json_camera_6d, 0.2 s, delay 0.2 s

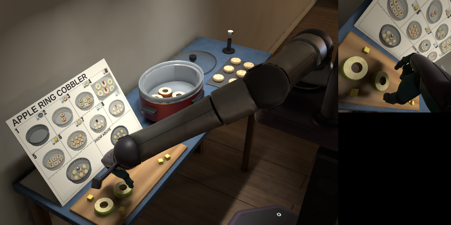R -141 193 1120, 21 66 72, -71 -41 58, 44, tips 15 6 125, 15 88 125, 6 44 74, -10 40 66, -21 39 60. Base. Camera 890, -2 -81 -59
{"arm": {"position": [-0.141, 0.193, 1.120], "rotation": [-0.676, 0.635, -0.375, -0.705, -0.408, 0.579], "gripper": 0.044, "thumb": [0.015, 0.006, 0.125], "index": [0.015, 0.088, 0.125], "middle": [0.006, 0.044, 0.074], "ring": [-0.010, 0.040, 0.066], "little": [-0.021, 0.039, 0.060]}, "base": [0.000, 0.000, 0.000]}

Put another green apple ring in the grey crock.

{"arm": {"position": [-0.142, 0.203, 1.128], "rotation": [-0.672, 0.635, -0.381, -0.711, -0.410, 0.571], "gripper": 0.045, "thumb": [0.015, 0.006, 0.125], "index": [0.015, 0.088, 0.125], "middle": [0.006, 0.044, 0.074], "ring": [-0.010, 0.040, 0.066], "little": [-0.021, 0.039, 0.060]}, "base": [0.000, 0.000, 0.000]}
